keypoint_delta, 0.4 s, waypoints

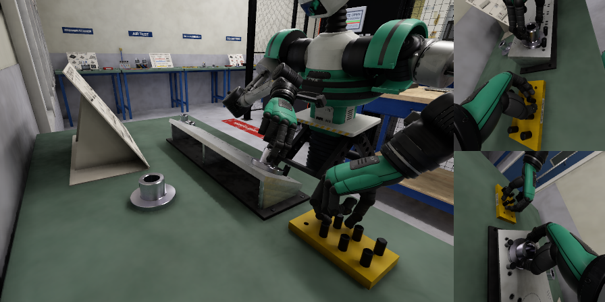R 106 219 502, -35 91 -22, 2 -23 -97, 36, tips 15 20 124, 24 71 125, 7 71 125, -10 43 56, -22 42 51. L 205 272 347, 0 100 0, 91 0 -41, 20, tips 15 -30 125, 24 -64 125, 6 -64 125, -10 -41 66, -21 -39 59. Base. Camera 307, 1 38 92, 100 -1 0

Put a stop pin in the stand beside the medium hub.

R502498502500502504500500496t500498500i500502500m500502500r500500500l500500500 L501499500490501505511501496t500494499i500506500m500506500l500500500 B500500500
